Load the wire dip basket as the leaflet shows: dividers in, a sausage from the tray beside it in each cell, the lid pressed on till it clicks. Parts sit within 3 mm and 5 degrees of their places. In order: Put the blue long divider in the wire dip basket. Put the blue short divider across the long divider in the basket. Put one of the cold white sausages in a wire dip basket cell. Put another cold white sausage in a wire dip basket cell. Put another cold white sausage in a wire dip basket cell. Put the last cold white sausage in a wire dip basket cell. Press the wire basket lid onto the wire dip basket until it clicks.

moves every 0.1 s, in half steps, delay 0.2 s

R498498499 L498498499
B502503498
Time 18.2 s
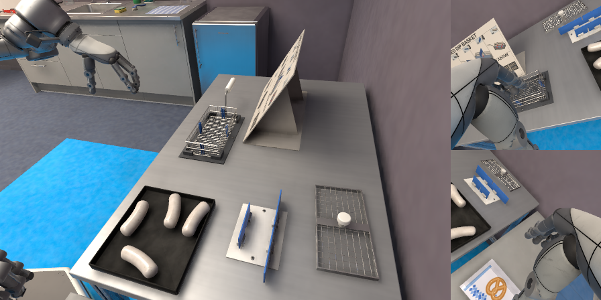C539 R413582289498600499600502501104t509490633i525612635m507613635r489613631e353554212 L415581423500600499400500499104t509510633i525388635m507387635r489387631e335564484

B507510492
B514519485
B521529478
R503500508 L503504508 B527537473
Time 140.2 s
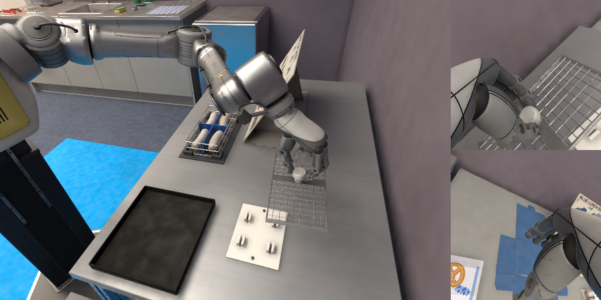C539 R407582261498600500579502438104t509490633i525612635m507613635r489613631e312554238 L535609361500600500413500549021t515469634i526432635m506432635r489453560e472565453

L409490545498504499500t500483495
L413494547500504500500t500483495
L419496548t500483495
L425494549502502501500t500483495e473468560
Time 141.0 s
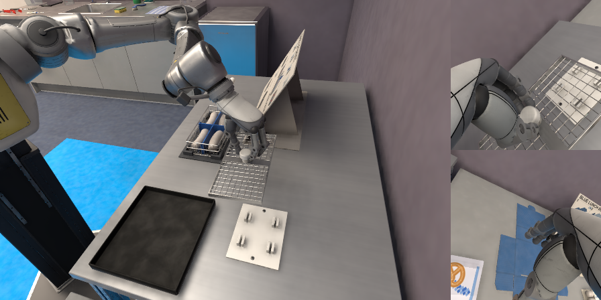C539 R407582261498600501579502438104t509490633i525612635m507613635r489613631e312554238 L502607381502600499415502553021t515469634i525432635m506432635r489453560e459555482

L455494556502502501500t499483495
L461494554t499483495
L469498556500502500500t499483495
L476500560t499483495
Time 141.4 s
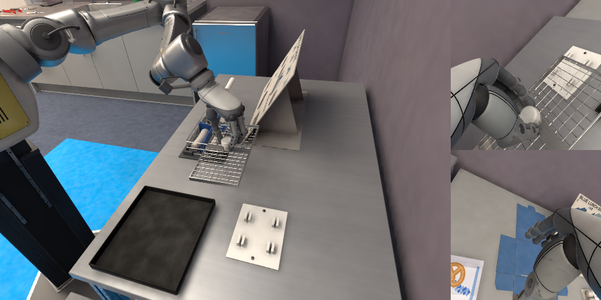C539 R407582261498600501579502438104t509490633i525612635m507613635r489613631e312554238 L492606393502600500416502554021t515469634i525432635m506432635r489453560e451542493

L483502568t499483495
L488502575t499483495
L489504578t499483495
L487506577t499483495
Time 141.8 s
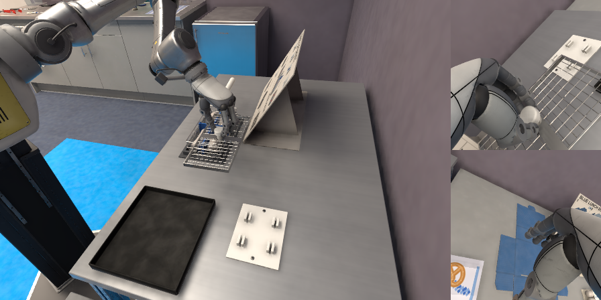C539 R407582261498600500579502438104t509490633i525612635m507613635r489613631e312554238 L489607409502600499416502555021t515469634i525432635m506432635r489453560e439520497

L488506571t499483495
L490506567t499483495i499507498
L491508565t499483495
L492512563t499483495
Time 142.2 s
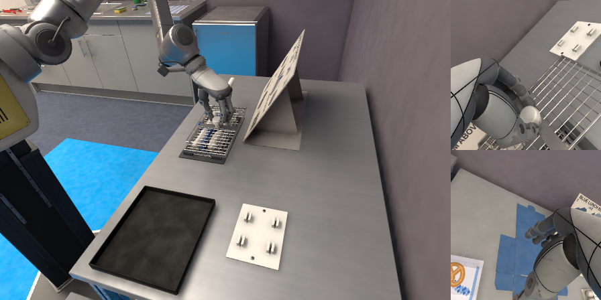C539 R407582261498600501579502438104t509490633i525612635m507613635r489613631e312554238 L487609424502600499416502555021t515469634i526432635m506432635r489453560e430503496

L489514560t499484495
L488516554t498484495
L488516550t498483495
L487514547t498483495
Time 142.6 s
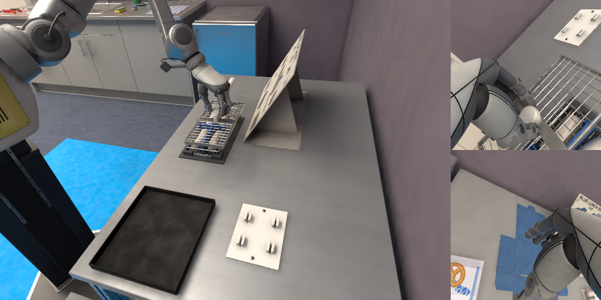C539 R407582261498600501579502438104t509490633i525612635m507613635r489613631e312554238 L485612436502600499416502555021t515470634i526432635m506432635r489453560e424502499

L484514544t498483495
L481516537t498483495
L480514535t498483495
L480512530t498483495
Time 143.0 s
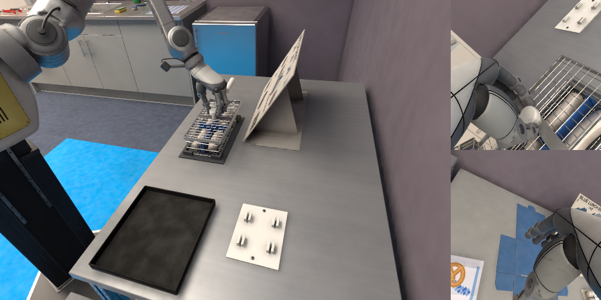C539 R407582261498600501579502438104t509490633i525612635m507613635r489613631e312554238 L482616445502600499416502555021t515469634i526432635m506432635r489453560e418505504

L486508518t498483495
L494502508t498483495
Lt498484495
Lt498484495
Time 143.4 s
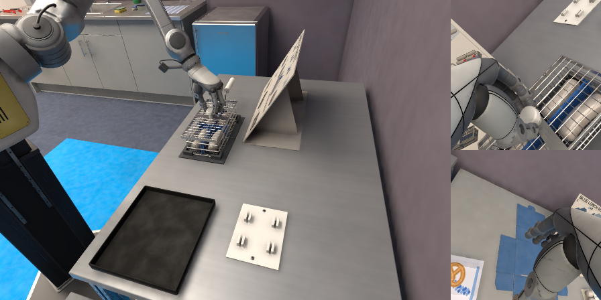C539 R407582261498600500579502438104t509490633i525612635m507613635r489613631e312554238 L480618449502600499416502555021t515469634i526432635m506432635r489453560e415507507

Lt498483495
Lt498483495
L498498499t498484495
Lt498484495
Lt498484495
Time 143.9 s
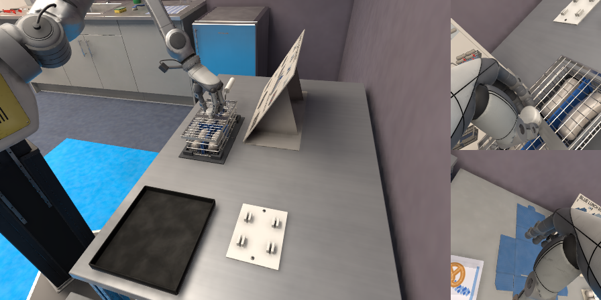C539 R407582261498600500579502438104t509490633i525612635m507613635r489613631e312554238 L480618449502600499416502555021t515470634i526432635m506432635r489453560e415507507

Lt497484495
L496498500t497484495
Lt497484495
L497500501t497484495
L500504500t497484495
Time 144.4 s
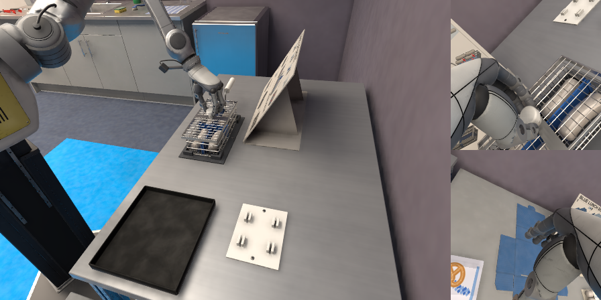C539 R407582261498600500579502438104t509490633i525612635m507613635r489613631e312554238 L480618449502600499416502555021t515470634i526432635m506432635r489453560e416507507

L500506500t497484495
L499506502500498500500t497484495
L499506502t497484495
L499506502t497484495
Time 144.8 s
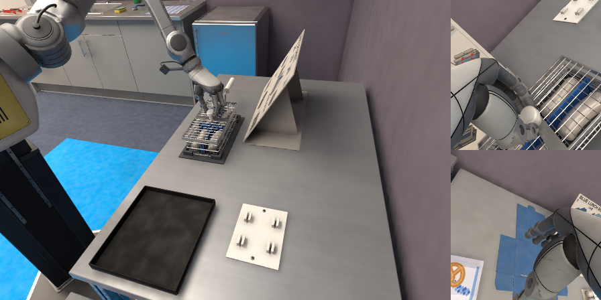C539 R408582261498600500579502438104t509490633i525612635m507613635r489613631e312554238 L481620449502600499416502554021t515470634i526432635m506432635r489453560e417508507

L499504502t497484495
Lt497484495
Lt497484496
Lt497484496
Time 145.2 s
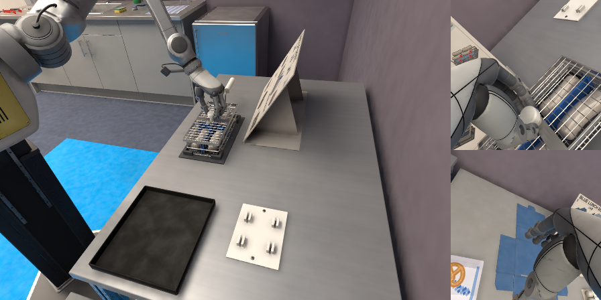C539 R407582261498600500579502438104t509490633i525612635m507613635r489613631e312554238 L481621449501600499416502554021t515470634i526432635m506433635r489453560e417509507

Lt497484496
Lt497483495
L497500501t497483495
L497502501498498499500t497484495
L497504501t496484495
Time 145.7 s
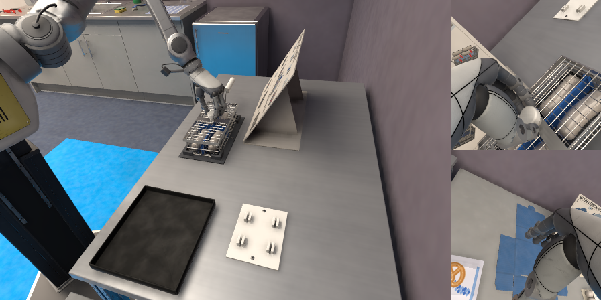C539 R407582261498600500579502438104t509490633i525612635m507613635r489613631e312554238 L481621449502600499416502554021t515470634i526432635m506433635r489453560e418509507

L497502501t496484495
L497502501t496484495
L498502499t496484495
L498504499t496484495
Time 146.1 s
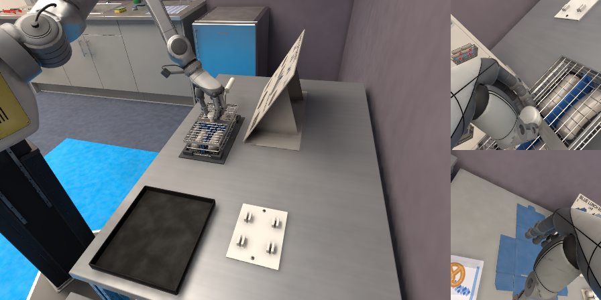C539 R407582261498600500579502438104t509490633i525612635m507613635r489613631e312554238 L481622449502600499415502553021t515470634i526432635m506433635r489453560e418510507

L497506501t496484495
L497506501t496484495
L498502499t496484495
L498502499t496484495
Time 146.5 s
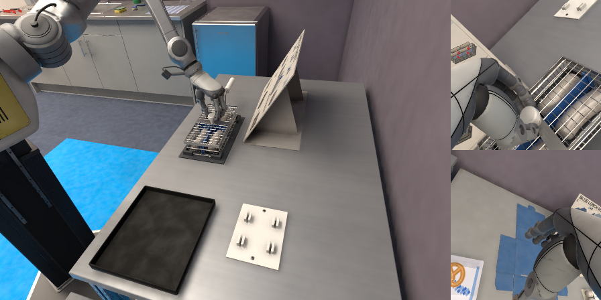C539 R407582261498600500579502438104t509490633i525612635m507613635r489613631e312554238 L481624449502600499415502553021t515470634i526432635m506433635r489453560e419511507

Lt496484495
Lt496483495
Lt496483496
Lt497475492i499510497m500512495
L498504499t498468488i498514495m500516493
L498506499t499467488
Lt499467487
L498506499t499468488
L498508499t499468488
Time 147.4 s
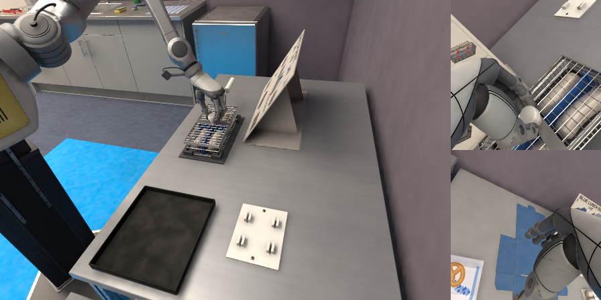C539 R407582261498600500579502438104t509490633i525612635m507613635r489613631e312554238 L481624449502600499415502553020t515469634i526433635m508433635r489453560e419512507

Lt499468488
L498510499t499468488
Lt499468488
L497512501t499468488
Lt499468488
L498514499t504467487i497515495
Lt504467487
Lt504467487
